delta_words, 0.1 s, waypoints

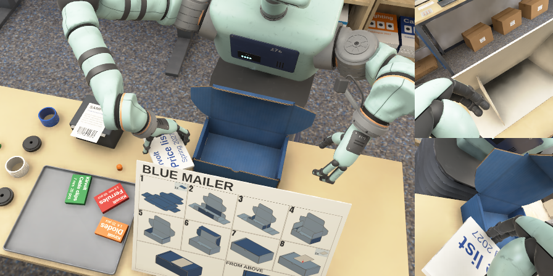R -91 827 513, -4 99 -9, 91 7 40, 81, tips 13 -13 102, 17 88 104, 3 86 105. L 243 683 393, -31 90 30, 25 -23 94, 47, tips 13 -9 104, 17 -69 106, 3 -69 105. Base. Camera 1717, 1 84 54, 100 -2 0

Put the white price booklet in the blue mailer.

R right 42 up 7 away 8 tipaway 1 ccw 13 tipleft 2 close 8t499508502i500494502m500494500 L right 1 tipaway 0 open 1t500501500i500500500m500500500 B501500500
